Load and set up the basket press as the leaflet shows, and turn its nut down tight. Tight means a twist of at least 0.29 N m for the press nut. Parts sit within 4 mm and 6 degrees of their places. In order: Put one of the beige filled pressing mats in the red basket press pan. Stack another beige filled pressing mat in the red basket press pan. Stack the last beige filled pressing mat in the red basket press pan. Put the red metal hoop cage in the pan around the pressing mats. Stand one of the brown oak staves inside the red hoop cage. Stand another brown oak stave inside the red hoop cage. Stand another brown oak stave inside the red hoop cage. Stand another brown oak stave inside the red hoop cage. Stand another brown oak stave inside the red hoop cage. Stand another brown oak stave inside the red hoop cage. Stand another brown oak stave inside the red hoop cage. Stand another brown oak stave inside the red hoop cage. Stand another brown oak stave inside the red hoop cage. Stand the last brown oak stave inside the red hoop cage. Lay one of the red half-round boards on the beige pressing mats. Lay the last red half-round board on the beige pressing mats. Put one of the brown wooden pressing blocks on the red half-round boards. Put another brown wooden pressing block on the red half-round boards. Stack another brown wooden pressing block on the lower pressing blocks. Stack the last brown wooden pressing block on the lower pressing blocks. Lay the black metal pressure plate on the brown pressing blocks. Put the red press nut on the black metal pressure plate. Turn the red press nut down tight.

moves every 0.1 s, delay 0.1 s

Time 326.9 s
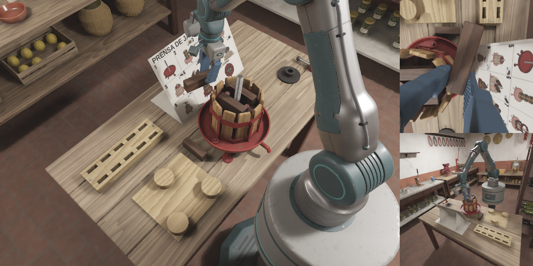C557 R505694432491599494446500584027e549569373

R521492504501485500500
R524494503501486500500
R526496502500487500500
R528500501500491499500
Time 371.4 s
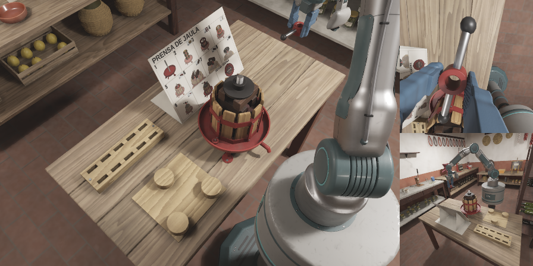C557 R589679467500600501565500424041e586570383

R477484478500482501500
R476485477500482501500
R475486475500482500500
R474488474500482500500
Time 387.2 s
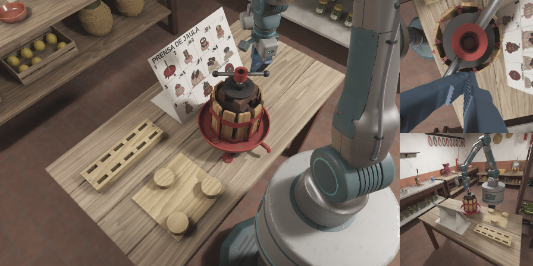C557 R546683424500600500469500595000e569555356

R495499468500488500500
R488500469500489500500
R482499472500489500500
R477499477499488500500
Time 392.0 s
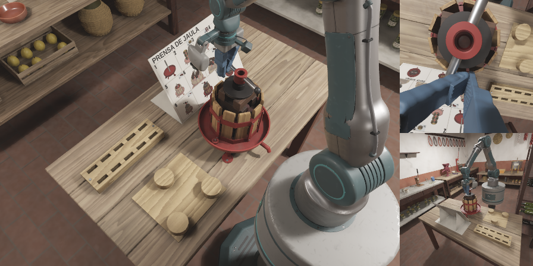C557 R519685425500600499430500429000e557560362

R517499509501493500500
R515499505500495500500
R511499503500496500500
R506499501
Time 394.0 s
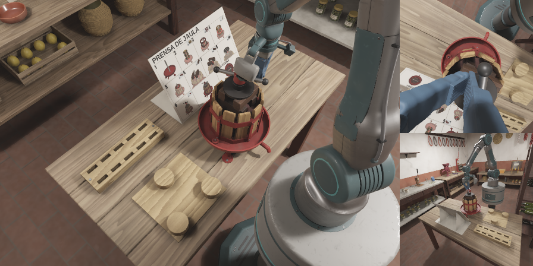C557 R547685417500600501448501415000e570554353

R491499471499497500500
R485499473499497500500
R481499475500496500500
R477498480500496500500
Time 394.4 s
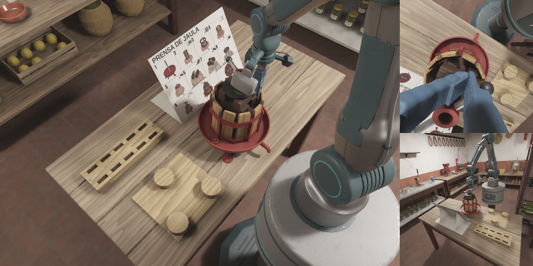C557 R542685405500600500453500412000e570552346

R474498485500496500500
R471499493499496501500
R471500499499496501500
R471500506500497500500
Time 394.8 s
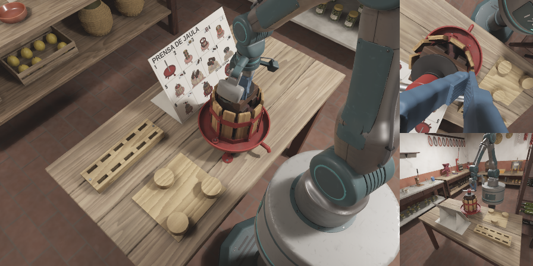C557 R531685400500600500458500409000e567552344

R472499510500497500500
R476499515500496501500
R481499520500496501500
R485499524500496501500
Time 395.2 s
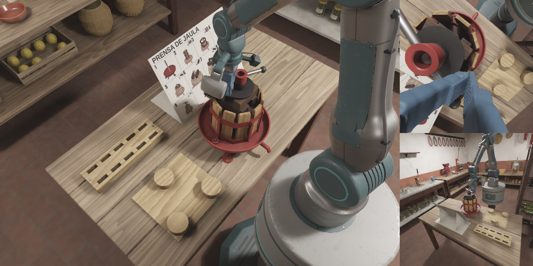C557 R520685406501600500463500407000e560554349

R489499527500496501500
R497500528500497501500
R504500528501497500500
R510499526501496500500
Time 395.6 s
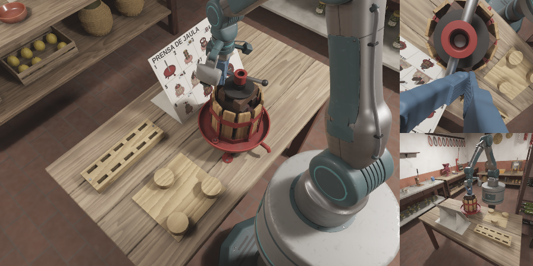C557 R517685417500600499467499406000e557558357

R515499524501496500500
R520499521500496500500
R523499518500496500500
R527499512501497500500
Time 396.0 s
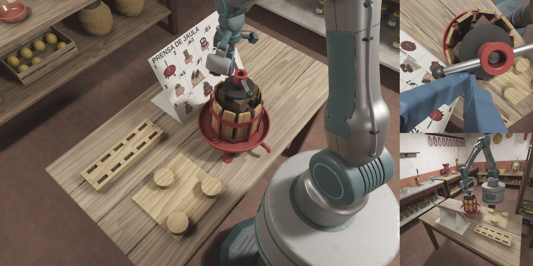C557 R523685428500600499473499404000e558560363

R529499505501497500500
R530499498501496500500
R530499493500496499500
R529500486500497499500
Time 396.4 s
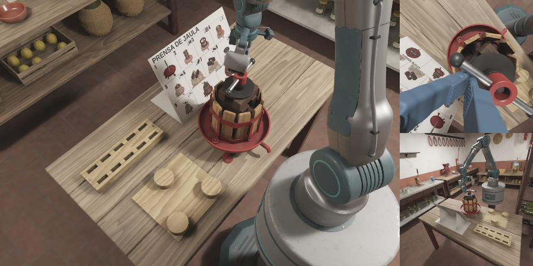C557 R535686430499600500479500402000e563559363

R526500481500497500500
R521499477500496500500
R517499474500496499500
R510499471500496499500
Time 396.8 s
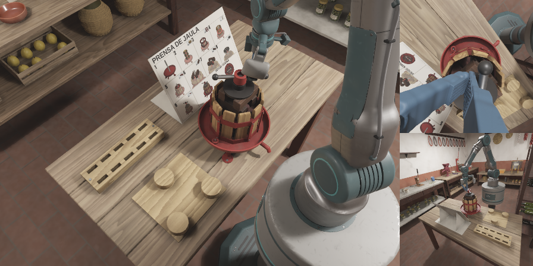C557 R545686422499600500484500401000e568556358

R504498469500497500500
R498498469500497500500
R492499470500496500500
R486501472500496499500
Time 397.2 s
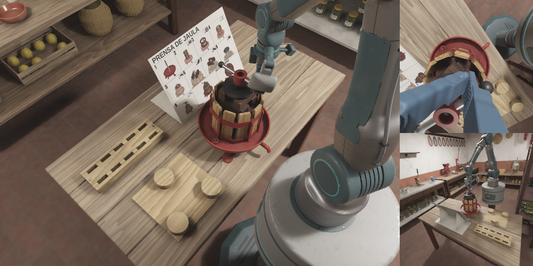C557 R547686410500600500489500401000e570553350

R482501475500496500500
R477500480499496500500
R474498486499497500500
R471498493499497500500
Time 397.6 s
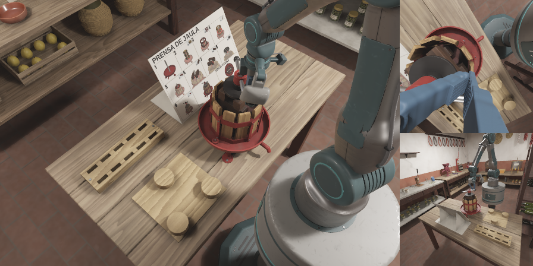C557 R538686401501600500495500400000e569551345

R471498498500496501500
R472498505500496501500
R474499509500496501500
R479499511500497501500
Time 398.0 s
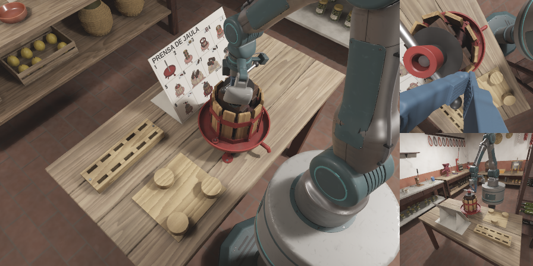C557 R526686401501600500500500400000e564553346

R485500511500498501500
R491499509500498501500
R495499507
R497499505
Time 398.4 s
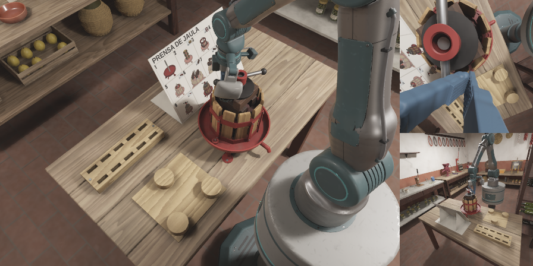C557 R520686406500600500503500400000e560555350

R498499503
hold
hold
hold
R501495497
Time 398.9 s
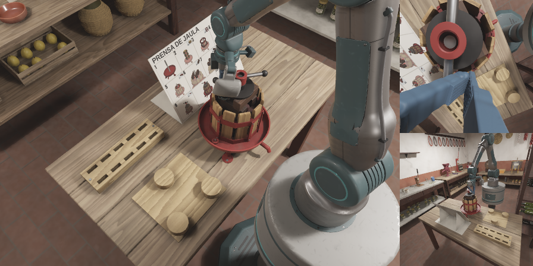C557 R519686407500600500503500400000e559555352

R501489496500499500500
R501484497
R503482500500498500500
R507483502500496500500
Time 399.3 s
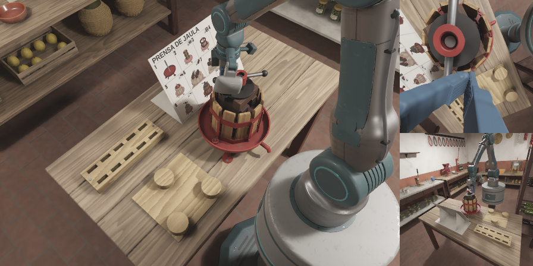C557 R519682407500600500504500400000e561554349

R511486503500495500540
R515490504500493500540
R517494505500491499540
R518497505500490499530
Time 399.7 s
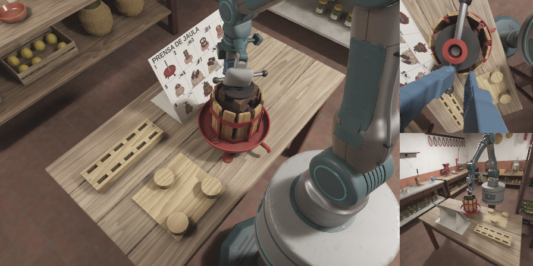C557 R524677409499600500514500401034e564553346

R517498504501490500500
R518500503501491500500
R517501502500492500500
R512504501500494499500
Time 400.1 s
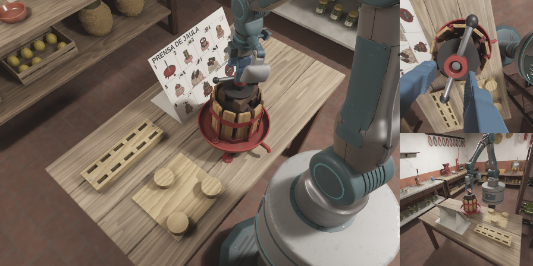C557 R532677411500600500527500404051e567552346

R506506500500496499500
R502509499
R501510499
R501510500
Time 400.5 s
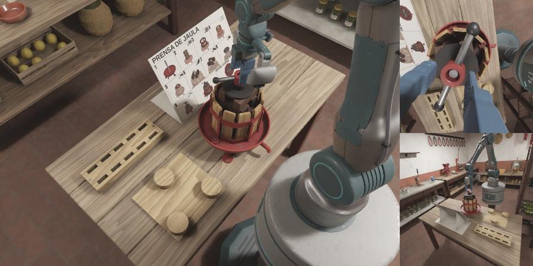C557 R534680411500600500532500405051e567553348

R501509500
R500506500
R500503500
hold
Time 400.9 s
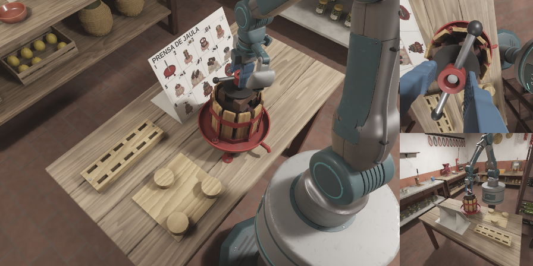C557 R534684412500600500532500405051e566554351

hold
R500499498
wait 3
R500498499500500500460
R500498500500500500460
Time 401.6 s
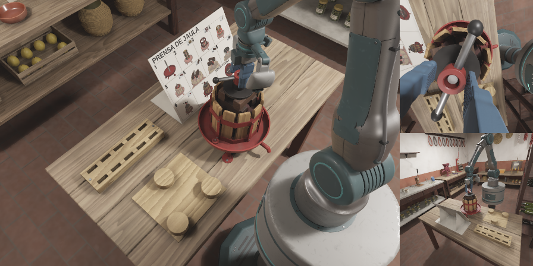C557 R534684412500600500532500405051e565554351

R500499500500500500460
hold
R501499498500500500460
hold
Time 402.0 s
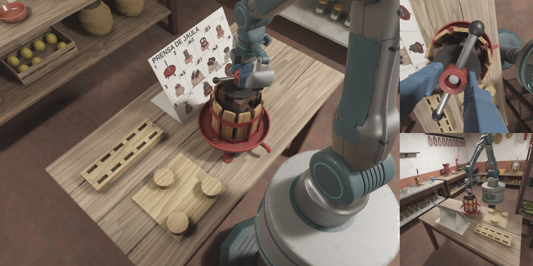C557 R534684412500600500532500405041e565554351

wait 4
R500499498500504500500
R499499498500508500500
R498499498500512500500
R498499498500515500500
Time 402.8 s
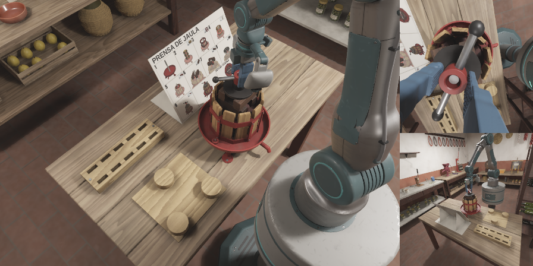C557 R534684412500600500527500404041e565554351

R497499498500517500500
R497499498500518500500
R497499498500518500500
R498499498500517500500
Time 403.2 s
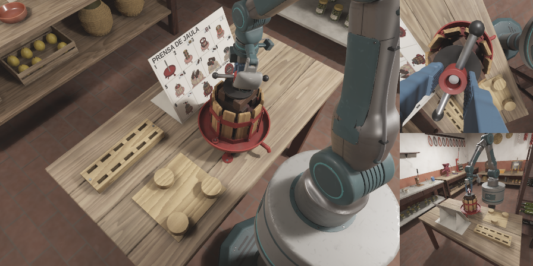C557 R532684412500600500503500400041e565554351

R498499498500517500500
R498499498500517500500
R498499498500518500500
R498499499500518500500
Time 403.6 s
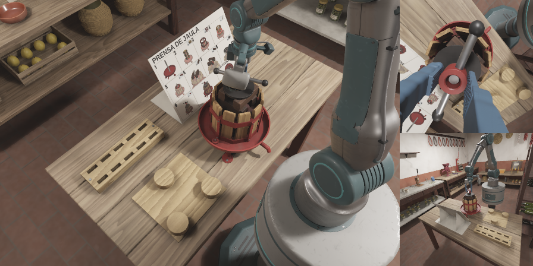C557 R531684412500600500477500403041e564554351

R498498499500517500500
R498498499500517500500
R498498500500518500500
R498498500500517500500
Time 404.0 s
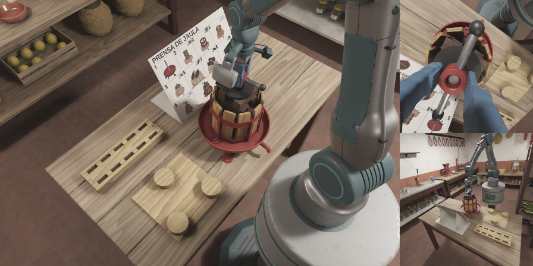C557 R530684413500600500453500412041e564554352

R499499500500514500500
R499499499500510500500
R500499499500505500500
hold
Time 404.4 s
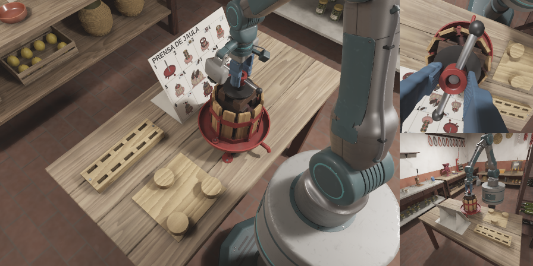C557 R529684413500600500435500424041e563555353

hold
R500499499500503500500
R500499499500508500500
R499499500500512500500
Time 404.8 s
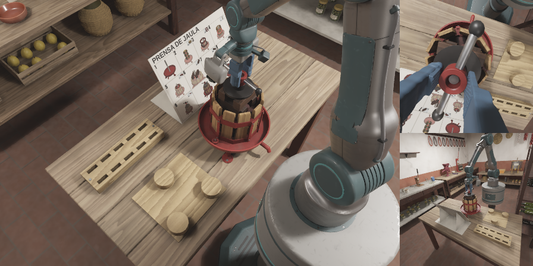C557 R529684414500600500433500426041e563555353

R499499500500515500500
R499499500500516500500
R499499500500516500500
R499499500500516500500
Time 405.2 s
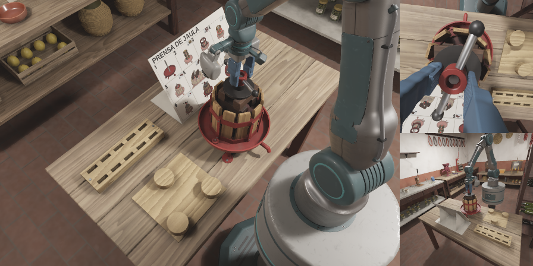C557 R528684414500600500419500441041e563555353

R499499501500517500500
R500499501500517500500
R500499501500516500500
R500499500500513500500
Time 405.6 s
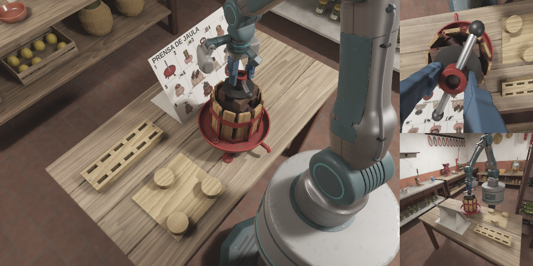C557 R528685415500600500407500462041e562556354

R501499499500509500500
R501499498500505500500
R501499498
hold
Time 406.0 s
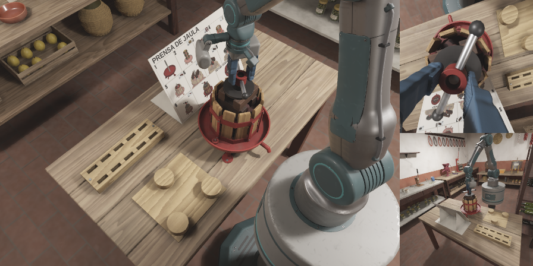C557 R527685416500600500403500476041e562556355

hold
R501499498500504500500
R501499499500508500500
R501499500500513500500
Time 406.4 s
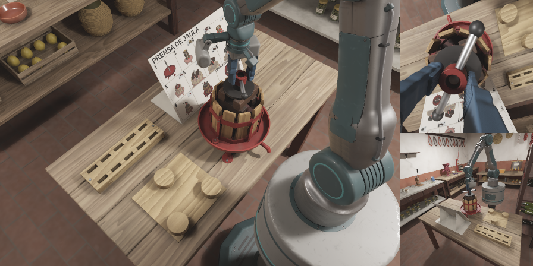C557 R527685416500600500402500480041e562556355

R501499501500516500500
R501499501500518500500
R501499501500519500500
R501499502500519500500
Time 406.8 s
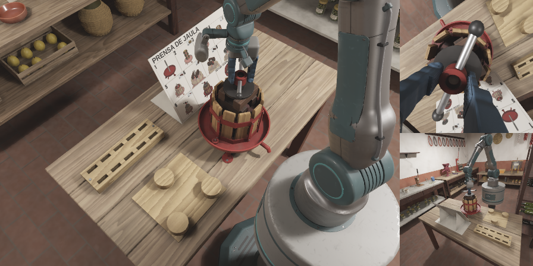C557 R527685417500600500400500502041e562556355

R501499503500519500500
R502499504501519500500
R502499503501518500500
R502499502501515500500
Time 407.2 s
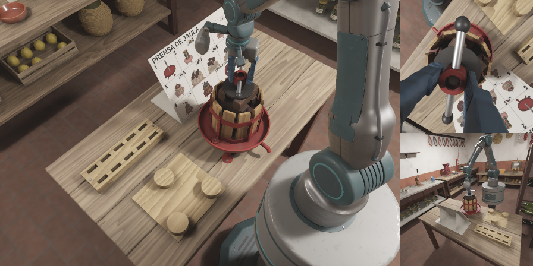C557 R527685419500600500404500528041e562557356

R502499502500511500500
R502499501500506500500
hold
hold
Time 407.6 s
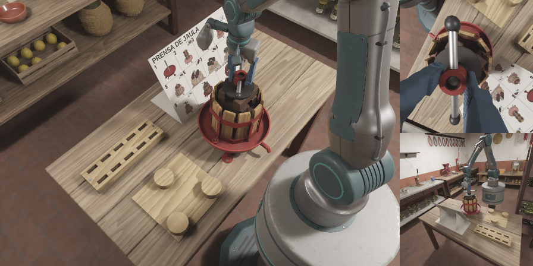C557 R528685419500600499409500541040e562557357

R501499501501502500500
R501499501501505500500
R502499502500509500500
R502499502500511500500
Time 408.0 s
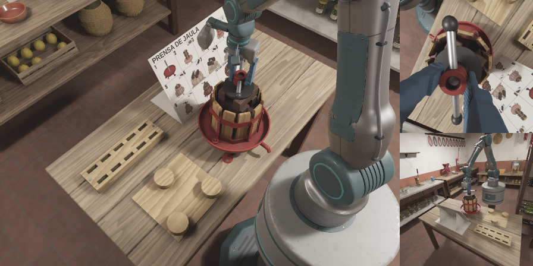C557 R528685419500600500411500546039e562557357

R502499502501512500500
R502499502501513500500
R502499502501515500500
R503499502500515500500
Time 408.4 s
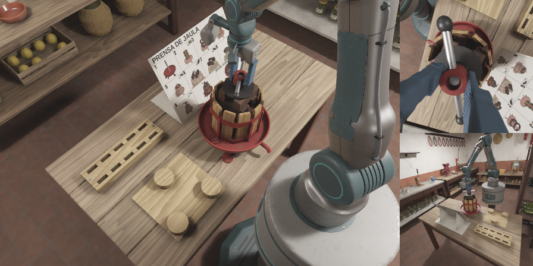C557 R528685420500600500420500560038e562557357

R502499502500512500500
R502499501501509500500
hold
R501499499501503500500
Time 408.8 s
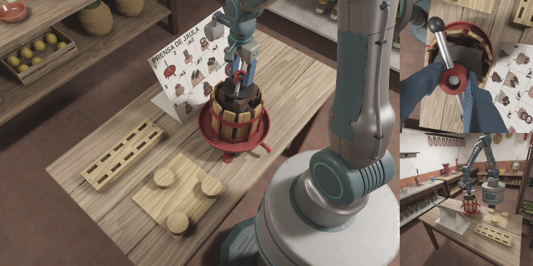C557 R529685421500600500429500571040e562557358

R501499499500502500500
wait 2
R502499500500504500500
R502499500500506500500
R502499500500507500500
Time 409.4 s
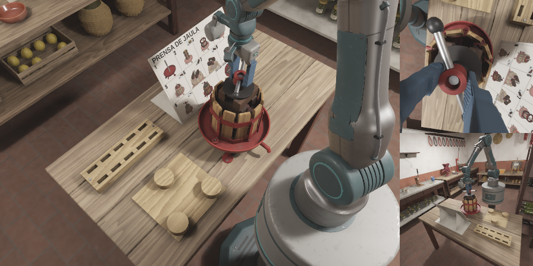C557 R529685421500600500431500573040e562557358

R502499500500507500500
R502499500500507500500
R502499499500507500500
hold
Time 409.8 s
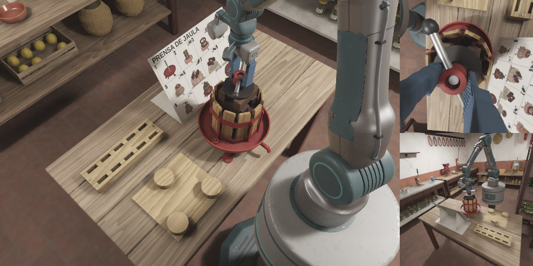C557 R529685421499600500437500578041e562557358

hold
R502499499501503499500
R502498500501504499500
R502498500500505500500
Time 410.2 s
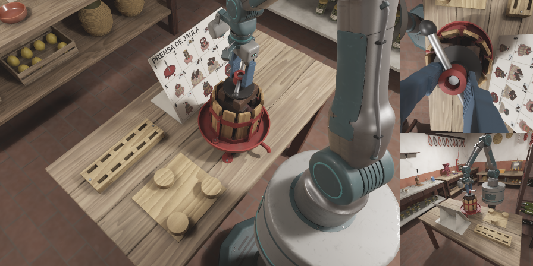C557 R529685421500600500440500580041e562557358

R502498500500505500500
R502498499500505500500
R502498499500505500500
hold
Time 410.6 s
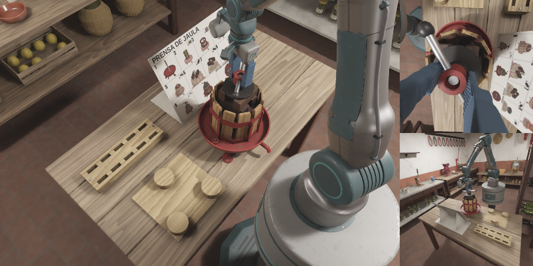C557 R529685422500600500444500583041e562557358

hold
R502498499500503500518
hold
hold
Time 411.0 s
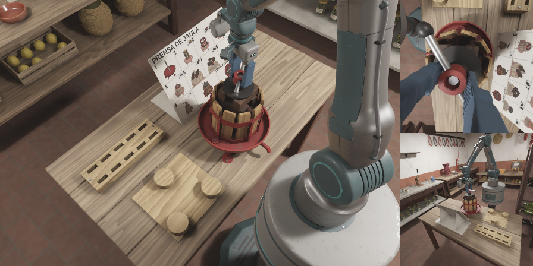C557 R529685422500600500445500584049e562557358

hold
hold
hold
R501498499500493500500
R500496499500486500500
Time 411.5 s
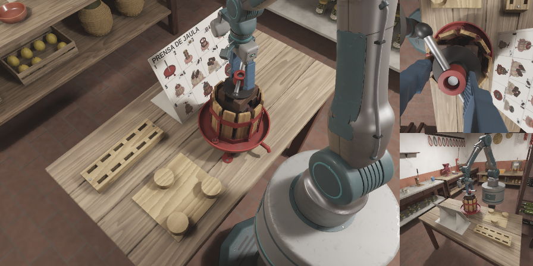C557 R529685422500600500447500585059e562557358

R498492499500485500500
R496487499501488500500
R496480499501492500500
R498476499500496500530
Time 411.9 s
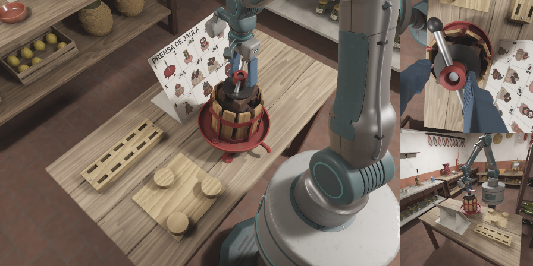C557 R529682422500600500432500573059e563556356

R500480499
R501486499
R504485501
R508481504
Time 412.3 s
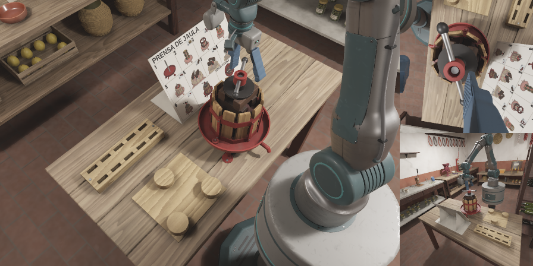C557 R528674422500600500429500570089e564555353

R513478509
R518477513
R525477519
R529480522
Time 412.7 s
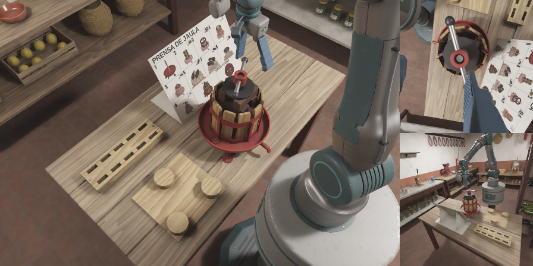C557 R533666426499600500429500570089e568553351

R529484522
R526487520
R521490517
R517493514
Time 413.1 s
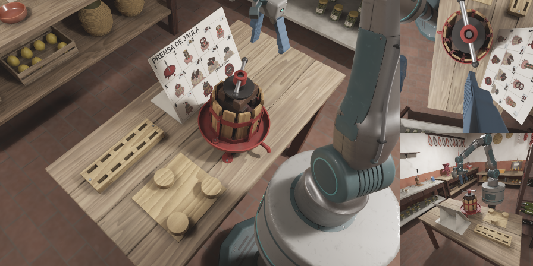C557 R545659436499600500429500570089e571554353

R512495510
R507496506
R503497502
hold
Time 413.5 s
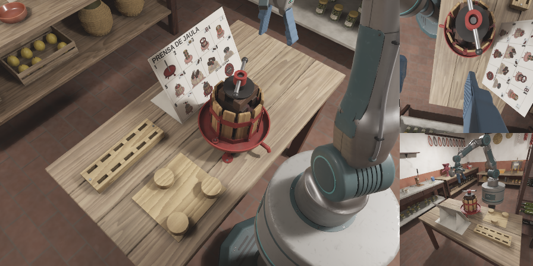C557 R550657441499600500429500570089e572555356

hold
hold
R501499498
hold
hold
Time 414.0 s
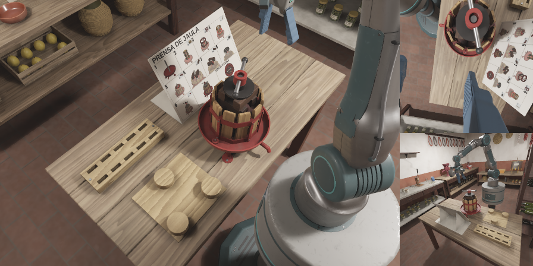C557 R551657441500600500429500570089e572555356

hold
hold
hold
hold
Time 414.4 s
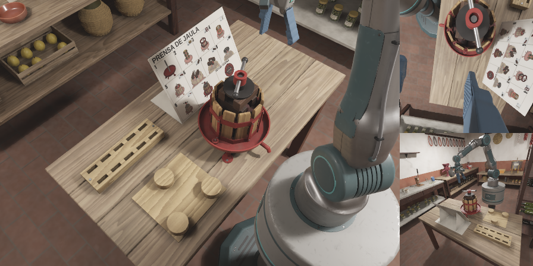C557 R551657441500600500429500570089e572555356

hold
hold
hold
hold
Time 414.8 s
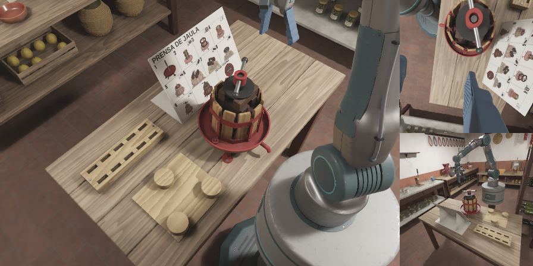C557 R551657441500600500429500570089e572555356

done
